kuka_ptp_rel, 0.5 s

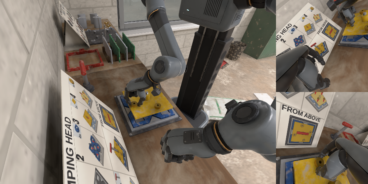R joints 90 0 -110 57 82 -85 142, 605 58 859, 0 0 -100, 45 -89 0, 10, tips 16 28 123, 25 65 125, 6 45 63, -14 43 56. L joints 70 58 -99 43 -23 53 96, 685 327 915, 0 0 -100, -57 82 0, 24, tips 17 -19 124, 26 -74 125, 6 -44 75, -13 -41 66. Torso joints 688. Camera 906 402 1324, -51 -55 -66, -75 66 2

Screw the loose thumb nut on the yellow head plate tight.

R: PTP_REL {A1 5.53, A2 18.35, A3 -9.06, A4 28.87, A5 -25.58, A6 28.78, A7 -19.53}
R: GRIP(15.5)
R: SET_thumb({thumb_x -2.2, thumb_y -10.1, thumb_z 1.4})
R: SET_index({index_x 0.2, index_y 10.0, index_z 1.1})
L: PTP_REL {A1 0.08, A2 0.18, A3 -0.01, A4 0.36, A5 -0.12, A6 -0.17, A7 0.13}
L: GRIP(24.0)
